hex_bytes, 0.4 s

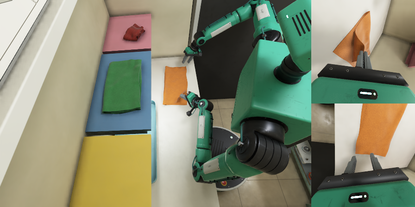R 164 952 918, -38 92 -11, -84 -39 -37, 44. L 109 966 608, -59 47 66, -39 -88 28, 2. Base. Camera 1027, -7 86 50, 100 8 0

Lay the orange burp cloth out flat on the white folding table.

8008008008008008009987FD7737D98AC815808FFF800800800
